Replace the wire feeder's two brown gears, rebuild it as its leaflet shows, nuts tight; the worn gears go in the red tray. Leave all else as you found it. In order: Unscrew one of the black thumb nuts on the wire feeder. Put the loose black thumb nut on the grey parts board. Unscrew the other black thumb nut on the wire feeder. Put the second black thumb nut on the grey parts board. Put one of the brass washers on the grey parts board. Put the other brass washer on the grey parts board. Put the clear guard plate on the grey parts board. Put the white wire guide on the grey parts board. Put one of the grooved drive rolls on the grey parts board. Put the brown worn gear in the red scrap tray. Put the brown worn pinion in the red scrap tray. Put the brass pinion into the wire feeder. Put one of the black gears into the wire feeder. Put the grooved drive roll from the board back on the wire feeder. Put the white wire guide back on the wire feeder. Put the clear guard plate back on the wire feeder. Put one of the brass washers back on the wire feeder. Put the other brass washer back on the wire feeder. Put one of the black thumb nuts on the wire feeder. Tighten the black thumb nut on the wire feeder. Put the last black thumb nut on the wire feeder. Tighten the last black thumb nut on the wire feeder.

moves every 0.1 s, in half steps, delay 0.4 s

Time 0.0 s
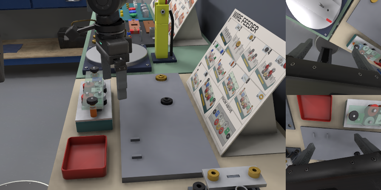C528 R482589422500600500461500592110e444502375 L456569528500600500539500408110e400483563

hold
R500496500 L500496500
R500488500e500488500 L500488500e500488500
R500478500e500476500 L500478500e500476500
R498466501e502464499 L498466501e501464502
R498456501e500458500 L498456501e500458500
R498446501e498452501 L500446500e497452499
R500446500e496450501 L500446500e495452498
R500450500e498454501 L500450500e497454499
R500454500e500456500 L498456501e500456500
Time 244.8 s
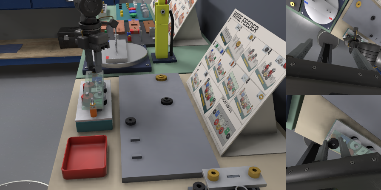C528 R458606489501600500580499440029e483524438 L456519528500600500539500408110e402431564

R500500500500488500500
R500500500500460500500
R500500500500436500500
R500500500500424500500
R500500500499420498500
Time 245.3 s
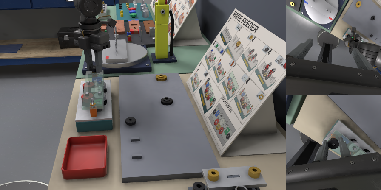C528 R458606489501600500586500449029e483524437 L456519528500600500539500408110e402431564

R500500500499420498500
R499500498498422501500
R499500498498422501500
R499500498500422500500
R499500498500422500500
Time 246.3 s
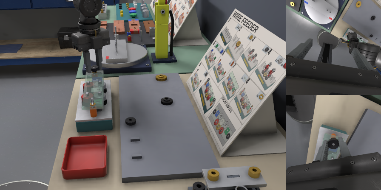C528 R458606489500600500569499572029e484522438 L456519528500600500539500408110e402431564

R500500500500434500500
R500500500500460500500
hold
hold
R500500500500500500500
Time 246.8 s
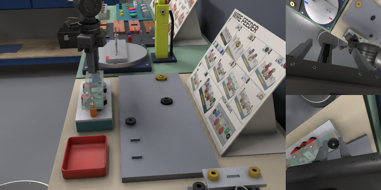C528 R458606489500600500510500599029e484520438 L456519528500600500539500408110e402431564

hold
R500498500e501492502
hold
R500500500
hold
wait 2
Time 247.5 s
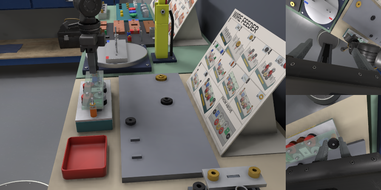C528 R458606489500600500504500600029e484519439 L456519528500600500539500408110e402431564

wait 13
R500500500500500500516
hold
hold
hold
hold
hold
hold
hold
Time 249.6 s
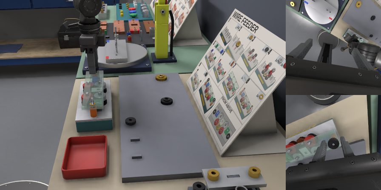C528 R458606489500600500504500600045e484519439 L456519528500600500539500408110e402431564

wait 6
R500500500500512500500
R500500500500536500500
R500500500500556500500
R500500500500564500500
R500500500500564500500
R502498499502566499500
R502498499502566499500
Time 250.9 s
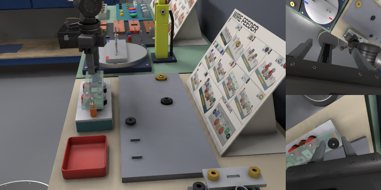C528 R458606489500600500526500597045e484520438 L456519528500600500539500408110e402431564

R500500500500566500500
R500500500500564500500
R501500502500564500500
R500500500500564500500
R498500501500566500500
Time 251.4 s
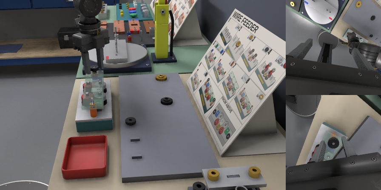C528 R458606489500600501574499567045e484522437 L456519528500600500539500408110e402431564

R500500500500566500500
R500500500500564500500
R500500500500564500500
R500500500502566499500
R500500500501566497500
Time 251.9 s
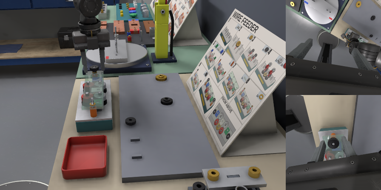C528 R458606489500600500599500515045e483523437 L456519528500600500539500408110e402431564

R499500498500564500500
R498500501500564500500
R500500500500566500500
R498498501500566500500
R500498500500564500500
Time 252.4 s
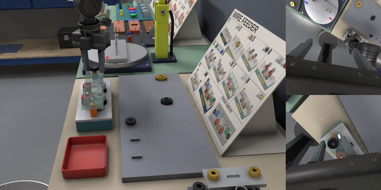C528 R458606489501600501591499458045e483525437 L456519528500600500539500408110e402431564

R500500500500564500500
R500500500500566500500
R500500500500566500500
R500500500500566500500
R500500500500564500500
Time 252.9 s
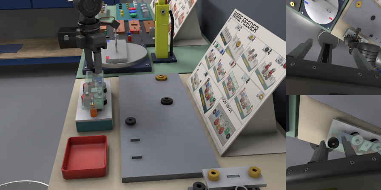C528 R458606489501600500553499415045e483525437 L456519528500600500539500408110e402431564

R498500501500552500500
R498500501500530500500
hold
hold
hold
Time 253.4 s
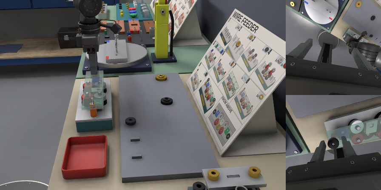C528 R458606489501600499500499400045e483525438 L456519528500600500539500408110e402431564

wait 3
R500500500500500500497
hold
hold
R500498500500500500497
hold
R500500500500500500497
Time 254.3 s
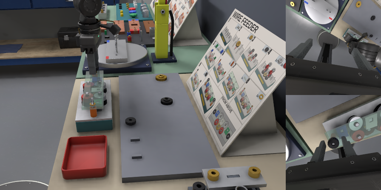C528 R458606489501600499496499400042e483525438 L456519528500600500539500408110e402431564

hold
R500500500500500500497
hold
R500500500502500499497
hold
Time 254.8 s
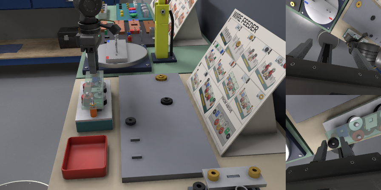C528 R458606489501600499496499400036e483525438 L456519528500600500539500408110e402431564

R498500501500500500497
hold
R500498500500500500497
hold
hold
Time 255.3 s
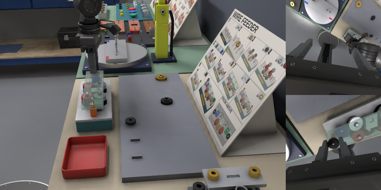C528 R458606489501600500496500400029e483525437 L456519528500600500539500408110e402431564

hold
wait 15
R500498500500484500500
R500498500500454500500
R498498501500428500500
R498498501497418499500
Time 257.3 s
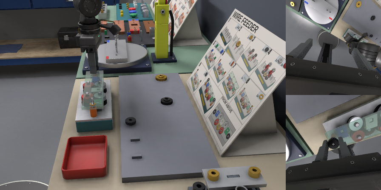C528 R458606489501600500496500400029e483525437 L456519528500600500539500408110e402431564

R498498501497416499500
R498498501500416500500
R498498501500416500500
R500498500500416500500
R500498500498414501500
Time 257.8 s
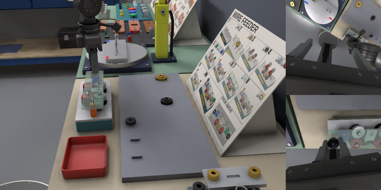C528 R458606489501600500545499411029e483524438 L456519528500600500539500408110e402431564

R500500500498416501500
R500500500500416500500
R500500500500416500500
R498500501500414500500
R500500500500416500500
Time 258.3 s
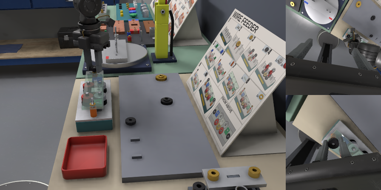C528 R458606489501600500594499465029e483523438 L456519528500600500539500408110e402431564

R498500501500416500500
R500498500498416501500
R500498500498416501500
R500498500500416500500
R500500500500416500500
